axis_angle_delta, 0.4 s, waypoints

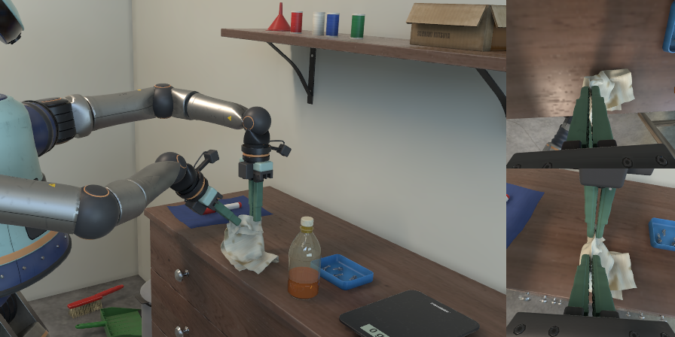R 458 303 94, 48 57 -66, 77 -64 1, 4. L 500 347 92, 3 -3 -100, 75 -66 4, 3. Camera 727 -935 581, -17 95 -28, 98 19 3

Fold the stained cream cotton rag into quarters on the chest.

right position: -0.1 0.0 0.0; rotation: 0.76 0.64 -0.01 0.5; gripper: 0.6
left position: -0.2 0.1 0.0; gripper: 0.6
